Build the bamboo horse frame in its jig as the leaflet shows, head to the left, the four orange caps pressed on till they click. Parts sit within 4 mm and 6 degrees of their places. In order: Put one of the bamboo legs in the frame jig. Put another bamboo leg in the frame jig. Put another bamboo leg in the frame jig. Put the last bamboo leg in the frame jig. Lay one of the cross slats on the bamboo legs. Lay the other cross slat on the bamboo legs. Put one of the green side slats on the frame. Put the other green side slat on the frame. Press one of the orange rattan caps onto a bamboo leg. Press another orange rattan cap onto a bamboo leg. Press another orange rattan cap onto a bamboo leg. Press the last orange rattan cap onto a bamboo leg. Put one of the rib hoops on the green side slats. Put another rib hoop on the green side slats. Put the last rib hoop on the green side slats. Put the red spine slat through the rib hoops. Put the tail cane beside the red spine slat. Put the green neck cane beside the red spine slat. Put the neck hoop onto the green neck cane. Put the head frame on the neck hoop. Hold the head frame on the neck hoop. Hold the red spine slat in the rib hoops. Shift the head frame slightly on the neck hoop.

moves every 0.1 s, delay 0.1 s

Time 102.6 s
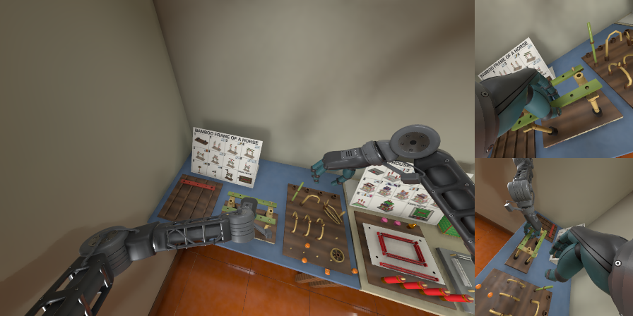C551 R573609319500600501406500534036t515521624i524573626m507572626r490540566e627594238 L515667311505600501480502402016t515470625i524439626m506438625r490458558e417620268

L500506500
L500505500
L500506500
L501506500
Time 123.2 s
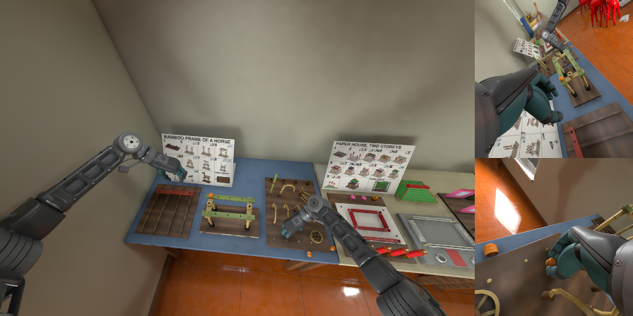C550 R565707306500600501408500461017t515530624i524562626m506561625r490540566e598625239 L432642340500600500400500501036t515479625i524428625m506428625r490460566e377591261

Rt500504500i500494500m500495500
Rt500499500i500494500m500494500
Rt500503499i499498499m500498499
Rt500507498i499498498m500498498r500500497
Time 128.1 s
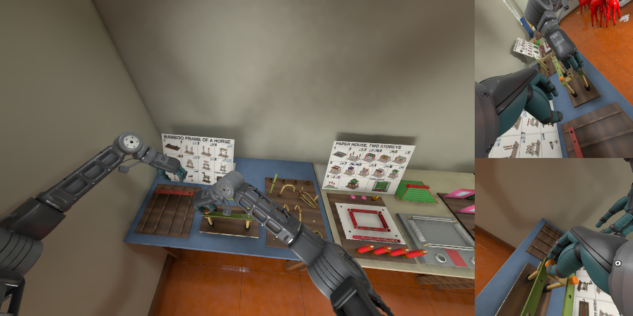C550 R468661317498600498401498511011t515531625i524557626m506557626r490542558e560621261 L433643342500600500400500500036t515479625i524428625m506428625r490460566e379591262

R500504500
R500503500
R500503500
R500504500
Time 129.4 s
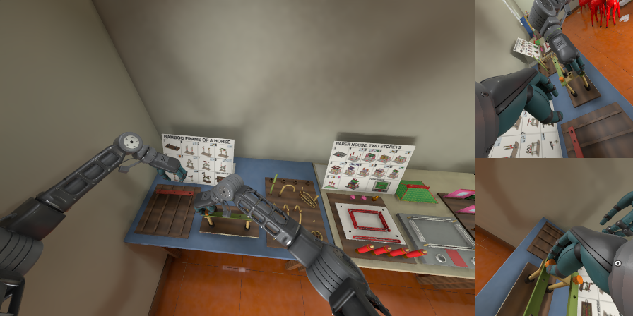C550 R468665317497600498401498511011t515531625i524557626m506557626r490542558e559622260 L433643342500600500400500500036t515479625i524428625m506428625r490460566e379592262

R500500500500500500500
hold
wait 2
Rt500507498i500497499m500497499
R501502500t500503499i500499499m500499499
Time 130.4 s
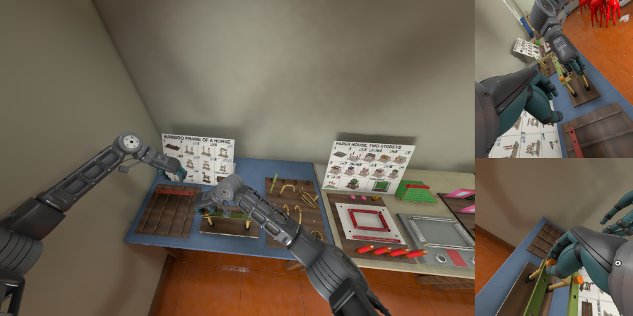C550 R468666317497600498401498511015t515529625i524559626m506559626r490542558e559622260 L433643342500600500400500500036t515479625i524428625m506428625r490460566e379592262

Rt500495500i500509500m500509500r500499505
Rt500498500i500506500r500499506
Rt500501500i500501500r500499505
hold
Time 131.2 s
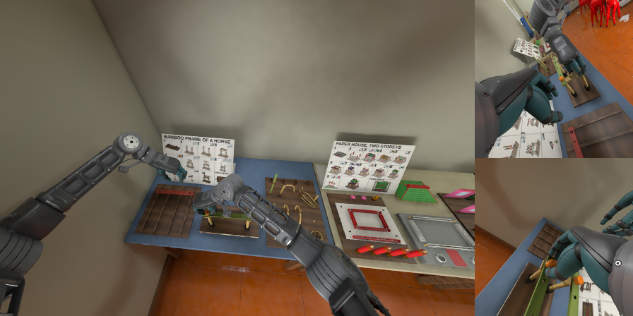C550 R468664317497600497401498511028t515525625i524568626m506569626r490540566e559622260 L433643342500600500400500500036t515479625i524428625m506428625r490460566e379591262

R500470501
R500471500
R500478500
R501489500
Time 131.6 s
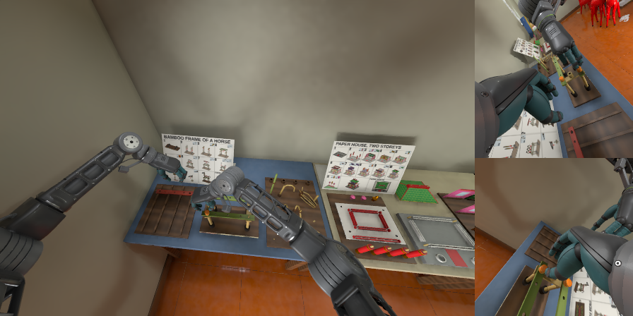C550 R468654317497600498401497511028t515525625i524568626m506569626r490540566e560619262 L433643342500600500400500500036t515479625i524428625m506428625r490460566e379592262

R499495500
hold
hold
hold
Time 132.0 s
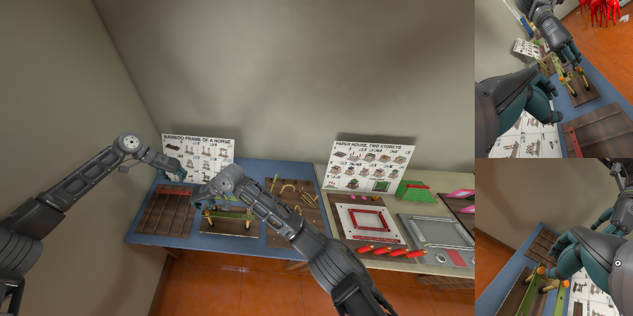C550 R468652317497600497401497511028t515525625i524568626m506569626r490540566e560618262 L433643342500600500400500500036t515479625i524428625m506428625r490460566e379591262

Ri500501500
Rt499495501i499508502m500495497
Rt500482502i497520502m499482483
Rt500471500i497530500m499477466
Rt501470498i494528497m500480459
Rt500478497i494518496m501492470
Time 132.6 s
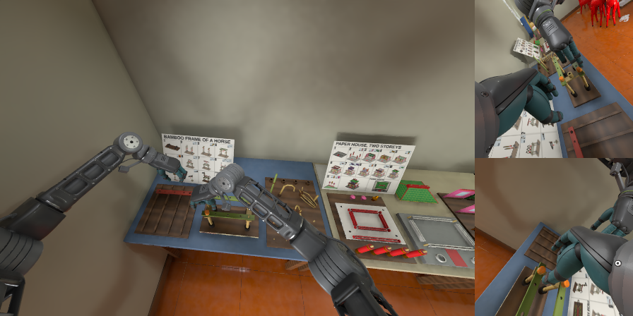C550 R468652317497600497401497511051t515504626i521593627m505547601r490540566e560618262 L433643342500600500400500500036t515479625i524428625m506428625r490460566e379591262

Rm501499482
Rm501500492
Rm500500496
Rm500500498
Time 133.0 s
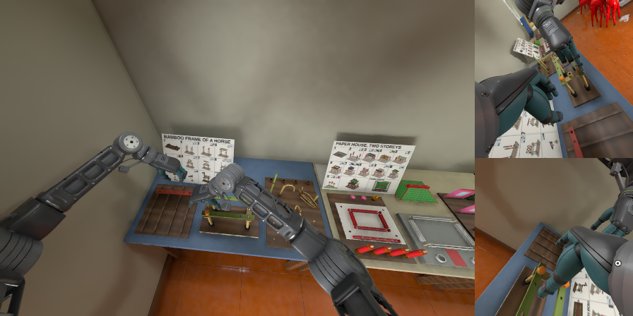C550 R468652317497600497401497511071t515488623i516605624m506543576r490540566e560618262 L433643342500600500400500500036t515479625i524428625m506428625r490460566e379591262

hold
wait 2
R508503496501501500500t500504501i500498500
R516507491502501500500t500518502i499489502
R529514485502501499500i499488501
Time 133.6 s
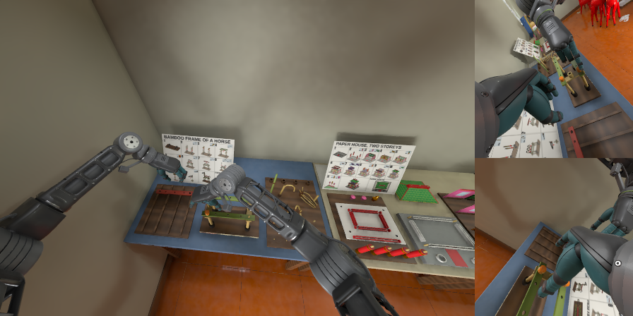C550 R469653316497600498401497511069t515490623i516604624m506544574r490540566e561619262 L433643342500600500400500500036t515479625i524428625m506428625r490460566e379592262

R537518481503501499500t500514501i500485501
R545522479504502499500t500510500i500488500
R548523477504502499500t500511500i500488500
R550523478503502499500t500512500i500489500
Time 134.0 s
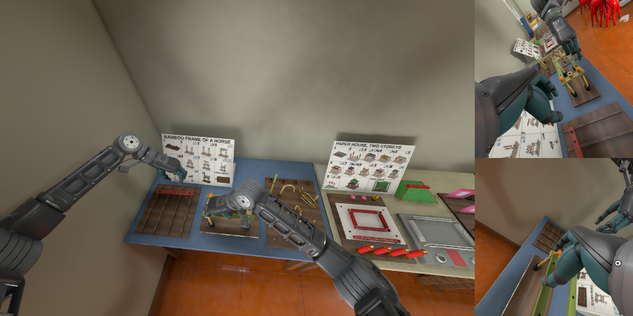C550 R485660309499600504401498513041t515508625i515586626m506544574r490540566e576625254 L433643342500600500400500500036t515479625i524428625m506428625r490460566e379592262

R549523479503502499500t500510500i500488500
R550524480504502499500t500509500i500488500
R550524480504502499500t500498500i500498500
R551524481504502499500t500500499i500498500m500500499r500500499
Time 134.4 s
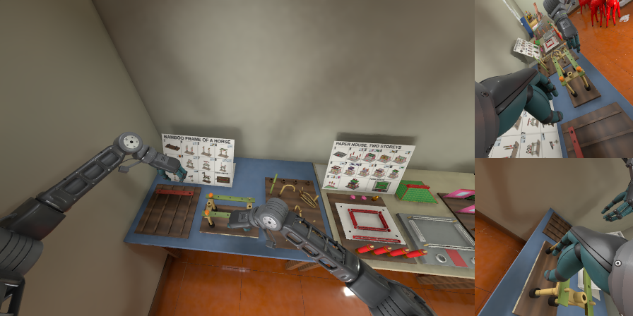C550 R505669300500600509401499516022t515521625i515572626m506544574r490540566e595628241 L433643342500600500400500500036t515479625i524428625m506428625r490460566e379592262

R551523483504501499500t500500499i500498500m500500501r500500501
R551524483504501499500t500503499m500500499r500500499
R551524484503502499500
R551524485503502499500i500498499m500501500r500499500
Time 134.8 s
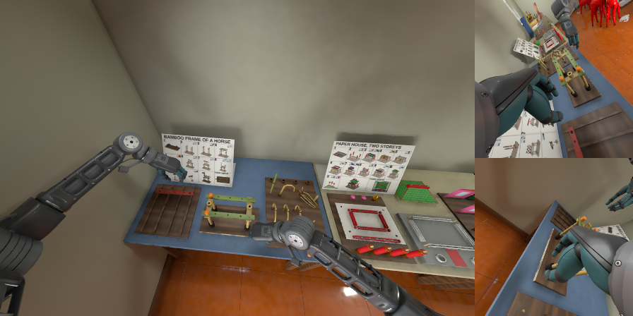C550 R528680292502599516402499518021t515521624i515570626m506544573r490540565e615624222 L433643342500600500400500500036t515479625i524428625m506428625r490460566e379592262

R552524487504502499500m499500500r500499500
R552524487504502499500t500503501i500499500m500500501r500500501
R552524488504502499500t500500501
R552524489504502499500t500499500m500500499r500501500
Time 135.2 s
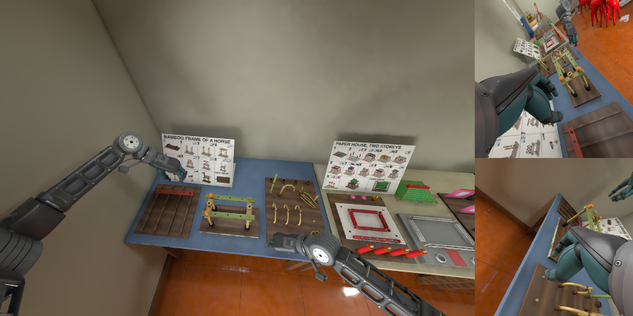C550 R547688288504598520402499521019t515522624i515569625m506544574r490540566e623618212 L433643342500600500400500500036t515479625i524428625m506428625r490460566e379591262

R552524490504502499500t500501500m500500501
R553524491504502499500t500503500
R552524492504502499500m500500501r500500501
R546521494504501499500
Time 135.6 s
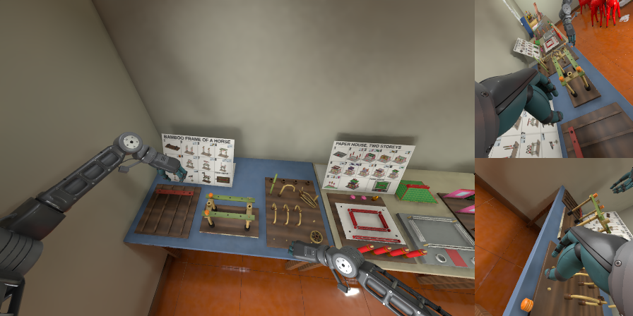C550 R571698284506596527403499524017t515524625i515569625m506543574r490541566e631608202 L433643342500600500400500500036t515479625i524428625m506428625r490460566e379591262

R539517495503501499500
R527512497
R517508499501501499500
R508505499e501498500
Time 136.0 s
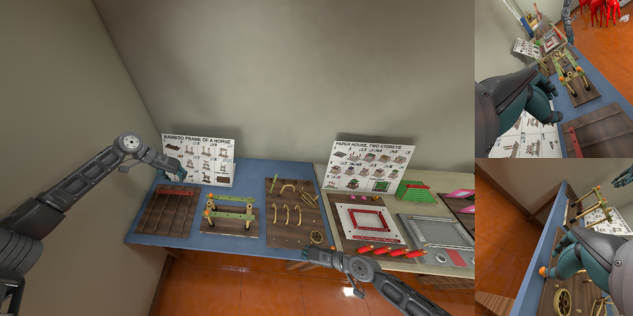C550 R583703283507595529403500525016t515525625i515569625m506543574r490540566e632606199 L433643342500600500400500500036t515479625i524428625m506428625r490460566e379591262

R504502499501500500500e501497501
R502500500
hold
R500501500
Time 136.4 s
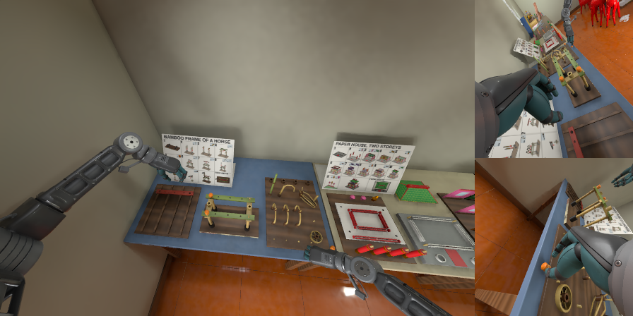C550 R585704283508595530403500525016t515525625i515569625m506543574r490540566e632605199 L433643342500600500400500500036t515479625i524428625m506428625r490460566e379592262

hold
hold
R501504501501499499500
R501508501502498499500
R501512503
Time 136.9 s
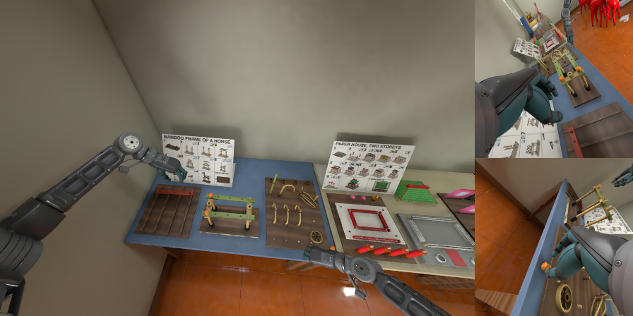C550 R585705283508595531403500524016t515525625i515569625m506543574r490540566e632607199 L433643342500600500400500500036t515479625i524428625m506428625r490460566e379592262

R501513504
R501513505
R500511504
R500506502
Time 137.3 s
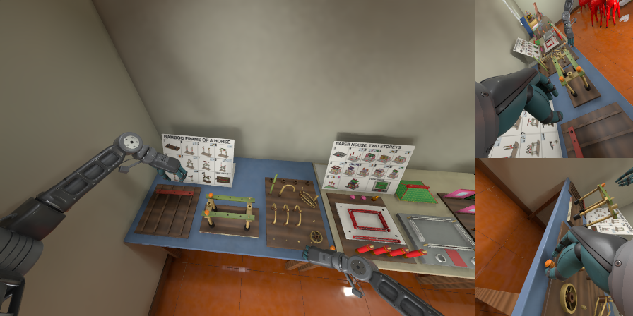C550 R585710284508594532403500523016t515525625i515569625m506543574r490540566e630610200 L433643342500600500400500500036t515479625i524428625m506428625r490460566e379592262

R501502501
hold
Rt500505500i500495500
hold
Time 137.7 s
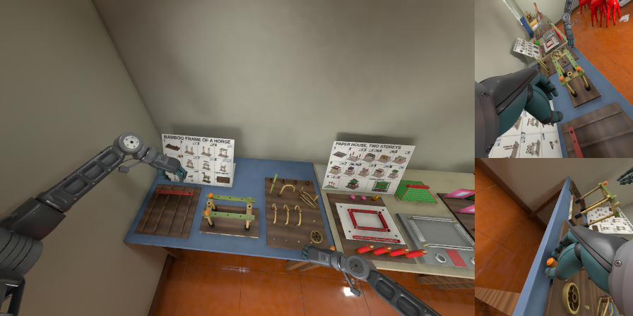C550 R586711285508594532403500523016t515525625i515569625m506543574r490540566e629612200 L433643342500600500400500500036t515479625i524428625m506428625r490460566e379592262

Rt500505500i500495500
Rt500505500i500495500
Rt500505500i500495500
Rt500505500i500494500
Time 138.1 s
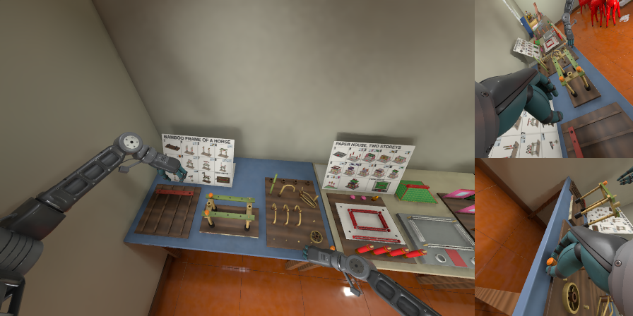C550 R586711285508594532403500523009t515530625i516564626m506543574r490540566e629612200 L433643342500600500400500500036t515479625i524428625m506428625r490460566e379592262

Rt500501499i500498499
Rt501505498i501494498m500500499r500500499
Rt501508497i501492497m500500497r500500497
Rt501506499i501496499
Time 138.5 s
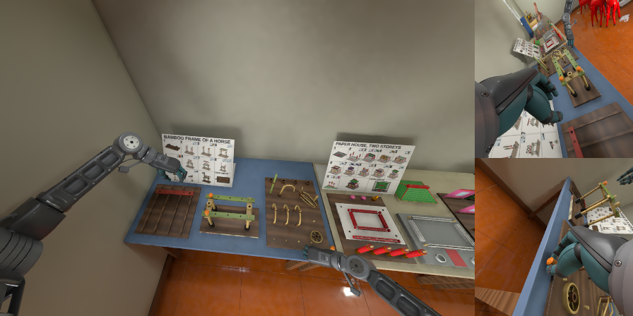C550 R586711285508594532403500523005t515532624i516561625m506544574r490540566e629612200 L433643342500600500400500500036t515479625i524428625m506428625r490460566e379592262

Rt500504499m500500497r500500497
Rm500500497r500500497
R500499500m500500497
R500496500r500501498
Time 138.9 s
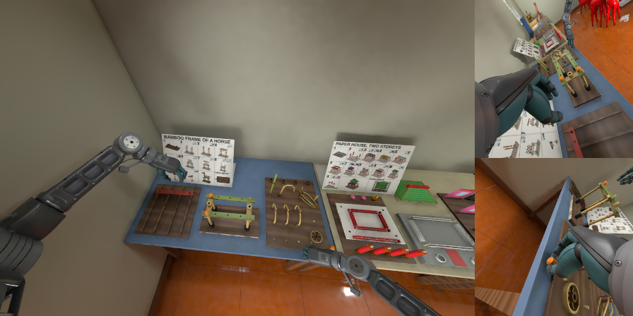C550 R586711285508594532403500523005t515532624i516561625m506544571r490541563e629612200 L433643342500600500400500500036t515479625i524428625m506428625r490460566e379592262

R500492500
R500491500
R500489500
R500485500
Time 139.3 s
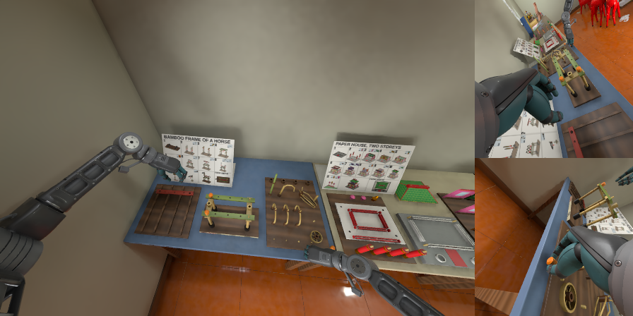C550 R586709285508594532403500523005t515532624i516561625m506544569r490541561e630610200 L433643342500600500400500500036t515479625i524428625m506428625r490460566e379592262

R501481501
R501481500
R500485500
R500490500
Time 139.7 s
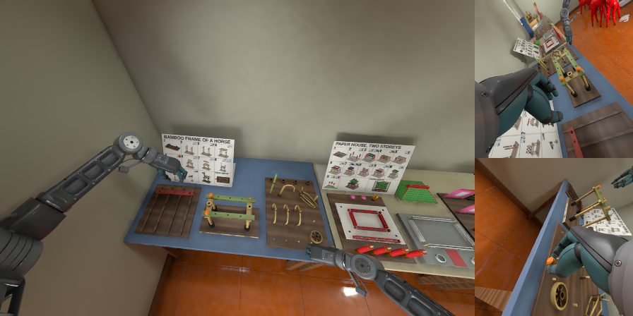C550 R586702285508594532403500523005t515532624i516561625m506544569r490542561e633605199 L433643342500600500400500500036t515479625i524428625m506428625r490460566e379592262

R500494500
hold
R500499500
hold
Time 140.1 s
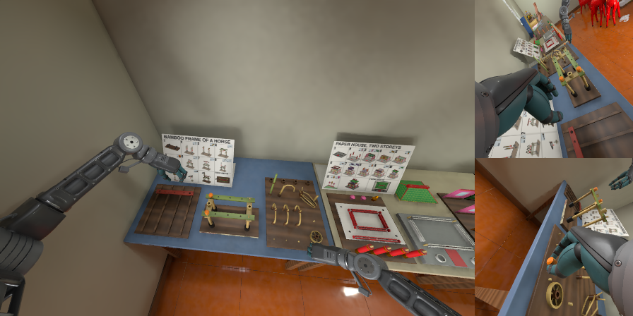C550 R586699285508594532403500523005t515532624i516561625m506544569r490542561e634603199 L433643342500600500400500500036t515479625i524428625m506428625r490460566e379592262

hold
R500493500500500499500
R500486500
R500477501
R498473502t502504499i500496499
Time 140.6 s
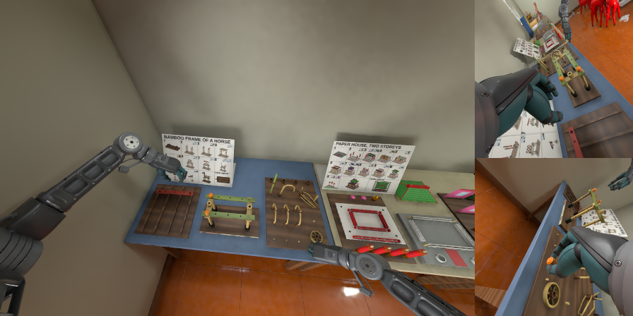C550 R585694285509594532403501523005t515532624i516561625m506544569r490542561e635599199 L433643342500600500400500500036t515479625i524428625m506428625r490460566e379592262

R494472506498502502500
R490475509495504505500
R486480512492506508500
R483484514490507509500
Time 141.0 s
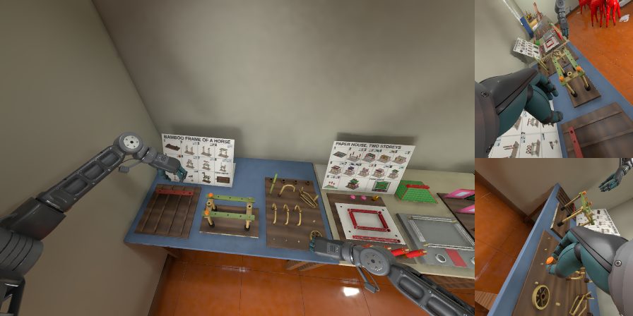C550 R582685287506596528404498527005t516532624i516561625m506544569r490542561e636596199 L433643342500600500400500500036t515479625i524428625m506428625r490460566e379592262

R480487516489507510500
R479488517489508510500
R479489517489508510500t499504499
R479490517489508510500
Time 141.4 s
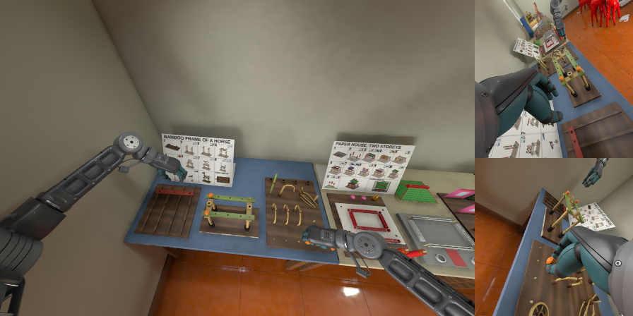C550 R573679294492599511409489539005t516532624i516561625m506544569r490542561e633603205 L433643342500600500400500500036t515479625i524428625m506428625r490460566e379592262

R479490517489508510500
R479490517489508510500e491512518
R479490517489508510500
R479489517489508510500
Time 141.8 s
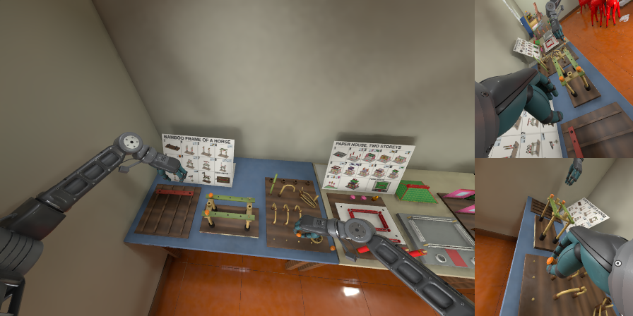C550 R565676299480598499415483550005t515532624i516561625m506544569r490542561e630608211 L433643342500600500400500500036t515479625i524428625m506428625r490460566e379592262

R479490516489508510500
R479490516489508510500
R479491516489508510500
R479490517490508510500
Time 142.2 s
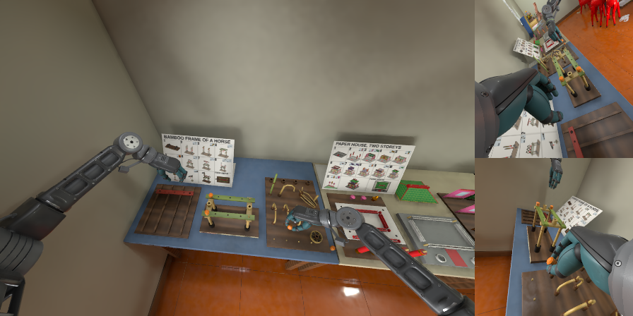C550 R556671305466593487424480562005t515532624i516561625m506544569r490542561e625612218 L433643342500600500400500500036t515479625i524428625m506428625r490460566e379592262

R479490516490508510500
R479490516489509510500
R479491516489509510500
R479491516489508510500
